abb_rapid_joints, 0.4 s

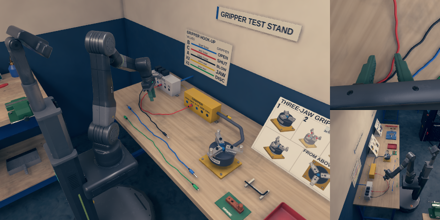R joints -35 21 101 -14 58 94, 449 139 968, 12 -16 -98, -79 -61 0, 34. Torso joints 405. Base. Camera -210 -913 1764, 47 66 -59, 81 -59 -2
MoveAbsJ [-34.8,21.0,100.6,-13.7,58.5,94.4], vmax, fine, tool0;
g_MoveTo 33.5;
Set_torso [405.0];
Set_base [0.0,0.0,0.0];

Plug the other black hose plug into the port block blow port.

MoveAbsJ [-26.4,16.4,107.9,-14.5,57.3,101.6], vmax, fine, tool0;
Set_base [0.2,0.1,0.0];
